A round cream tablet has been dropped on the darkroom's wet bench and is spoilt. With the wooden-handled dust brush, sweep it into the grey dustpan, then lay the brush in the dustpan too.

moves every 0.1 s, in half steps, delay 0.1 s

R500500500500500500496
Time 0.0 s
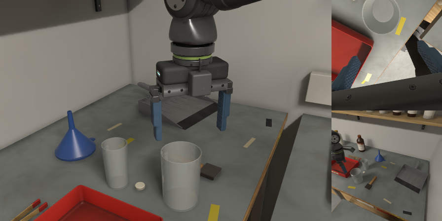C524 R511563368500600500596500529110

R500500504
R501500511497498499492
R501500520496494497500
R502500530496492495496
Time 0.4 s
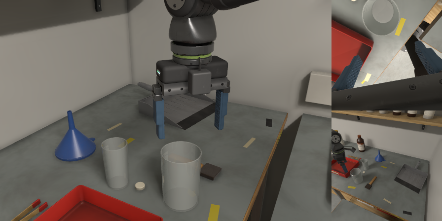C524 R511563370500600499595500530102

R501500542493490495500
R500502554489488492495
R501504557488486490500
R500508560488484490496
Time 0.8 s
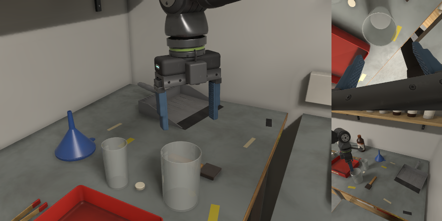C524 R511563380506600492592497538093

R501512562487482491500
R503516561486480489496
R505518560486480489500
R503522556485480487496
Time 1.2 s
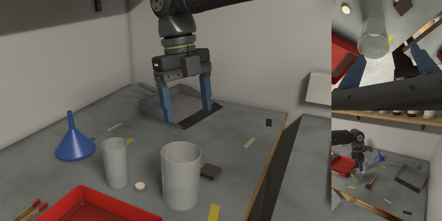C524 R511565393515597483585495552085

R504528554485478487500
R503534552485478487496
R503536543485480487500
R501538538486480489496
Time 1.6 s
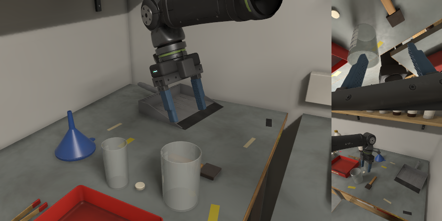C524 R512572405528593475575495565077

R498538532486480489500
R497542526486480489495
R498540519487482491500
R499538516489486492496
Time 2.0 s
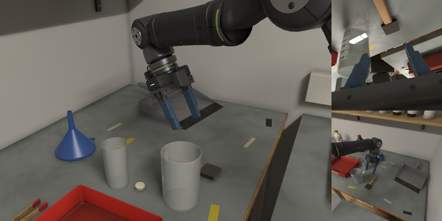C524 R512580411539587470564497576068

R499536512492488493500
R499530507492488493496
R498522505493492495500
R499516503496496497500
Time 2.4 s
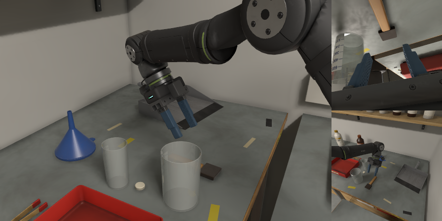C524 R512587414546583468557500582060

R501508502499496498500
R500504500
R500502500500500500500
hold
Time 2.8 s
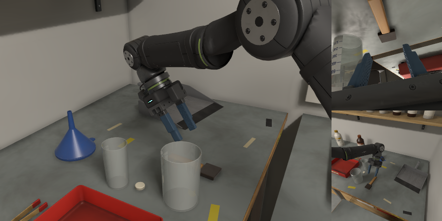C524 R512589414548582468555500583060

R500500500500500500497
R496504502
R493510504500500500495
R489520505
R486528507
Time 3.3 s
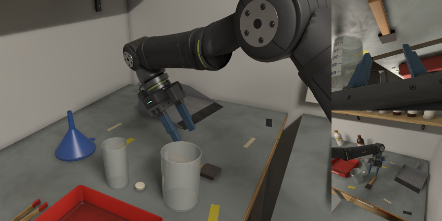C524 R511590414548582468555500583054

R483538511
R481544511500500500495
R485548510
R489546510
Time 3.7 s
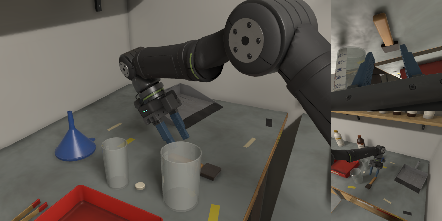C524 R507598416548582468555500583050

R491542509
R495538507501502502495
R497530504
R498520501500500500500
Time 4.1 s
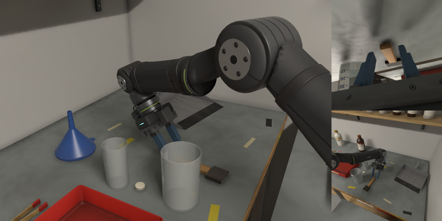C524 R505607418548582468556500583045

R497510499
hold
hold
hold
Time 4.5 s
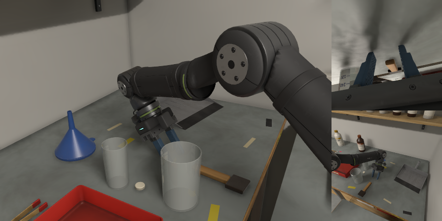C524 R505610418548582468556500583045

R503498496
R507496492
R514492487
R520490481
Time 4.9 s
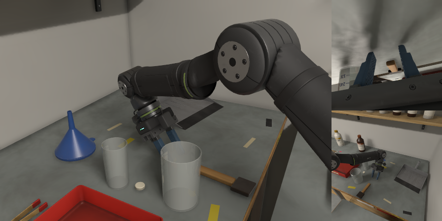C524 R506610417548582468556500583045

R524490477
R530490474
R535492472
R535498472
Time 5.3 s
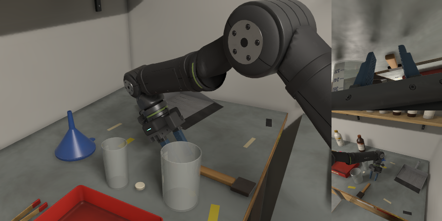C524 R511608413548582468556500583045

R533504473
R532508475
R530508479
R525510483
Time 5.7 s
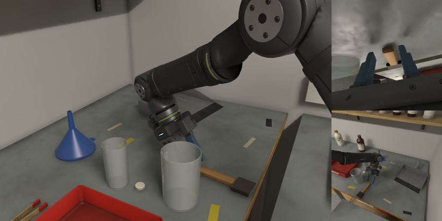C524 R519608406548582468556500583045

R518508487
R510506493
R505504497
hold
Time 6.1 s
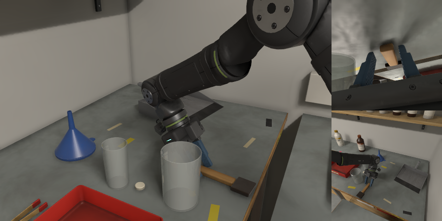C524 R523610404548582468556500583045

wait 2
R500500500500500500460
R500500500500500500460
R500500500500500500460
hold
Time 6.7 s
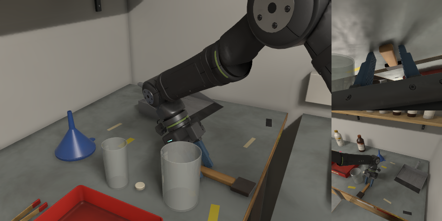C524 R523610404548582468556500583041

R500498500500500500470
hold
R500500500
hold
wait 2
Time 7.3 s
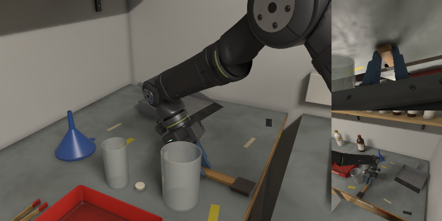C524 R523610404548582468556500583023

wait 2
R501488502
R502472504
R503454505
R502440508501500502500
R500428513503500505500
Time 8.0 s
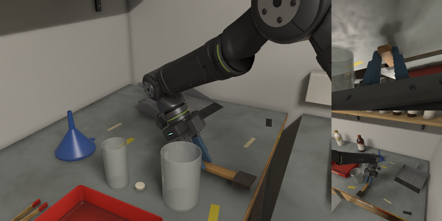C524 R523604404547582468556500583023

R497416517506500508500
R493416517509502513500
R490420516513506518500
R487430515515510522500
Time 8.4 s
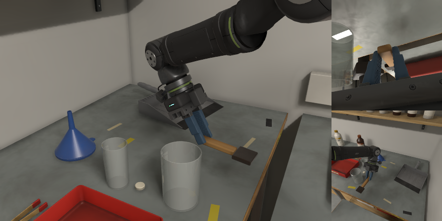C524 R523587408541586472556500583023

R486436513515514522500
R488444512518516523500
R488446512520518523500
R488452512520520522500
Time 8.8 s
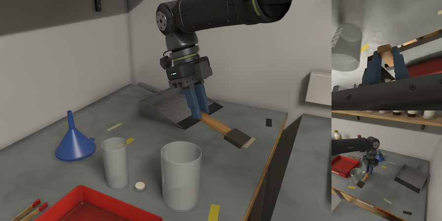C524 R520573411524595480564500577023

R488454512519522520500
R485458510520522519500
R482462509522522518500
R484466508522522518500
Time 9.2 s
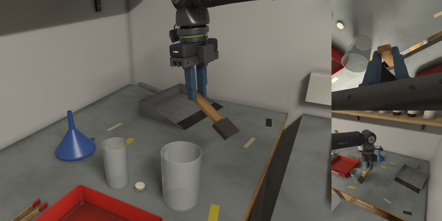C524 R517563413506600492576500565023

R483468506522524518500
R485468505523524515500
R484470503522524514500
R484474503523524511500
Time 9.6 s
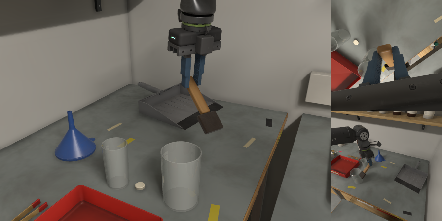C524 R513555415494599510586500551023

R486476503523524511500
R485476501525524510500
R484476499524526508500
R485478496523526506500
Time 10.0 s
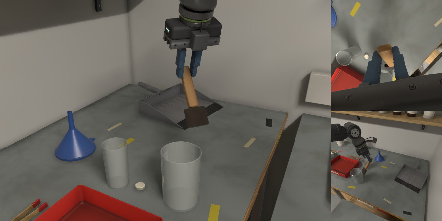C524 R510550415489595529594500534023

R487482495523526506500
R484482495524528504500
R483482493523528502500
R482484491523528502500
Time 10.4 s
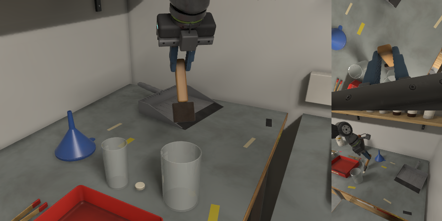C524 R507546415493588548599500514023

R482486491522528500500
R480488486520530499500
R479490479520532499500
R476494474517532498500
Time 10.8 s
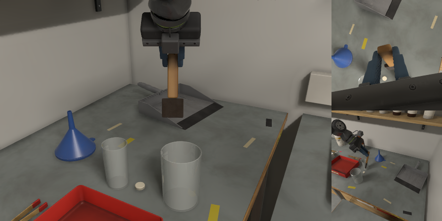C524 R502542411507577563599501489023

R473498468513532496500
R469504460510532497500
R466510454505530497500
R465518451502524499500
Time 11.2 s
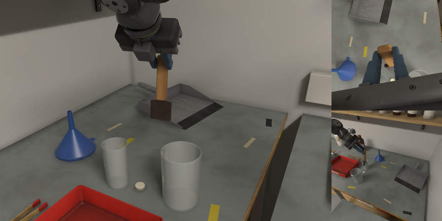C524 R497542405522571567595501468023

R469524455500516500500
R476520465498510501500
R483516475
R491508487
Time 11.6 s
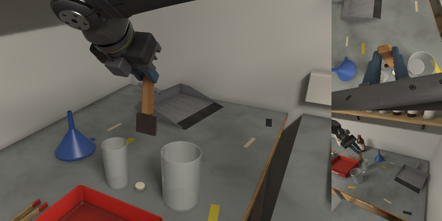C524 R490546395531571563589501455023

R497502495500500500500
R500500500
hold
R500500500
R498508496
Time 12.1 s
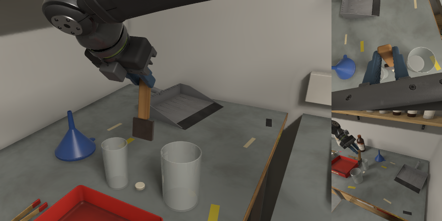C524 R489547394532571563589501455023

R494516492
R489526487
R488536486
R488548484
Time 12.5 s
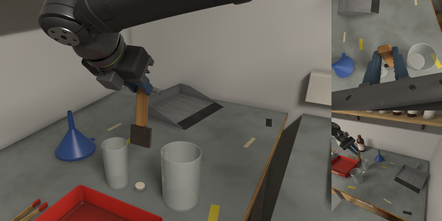C524 R487551392532571563589501455023

R488558484
R491562487
R494562492
R497562495
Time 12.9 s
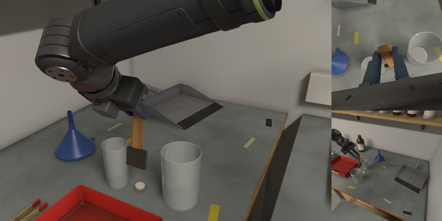C524 R485564388532571563589500455023

R498558496
R498554496
R496544497
R499532498
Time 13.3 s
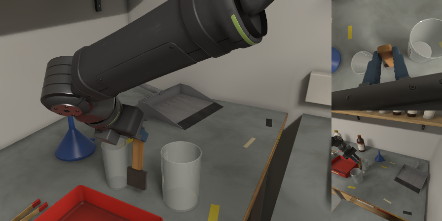C524 R485576388532571563589500455023

R500522500
R500516500
R500510500
R500504500
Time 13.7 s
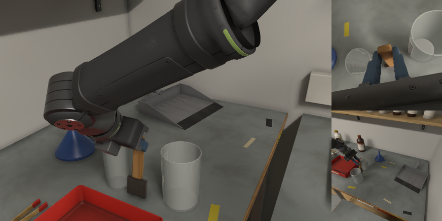C524 R484581388532571563589500455023

R500502500
hold
hold
R502500504
R504500507
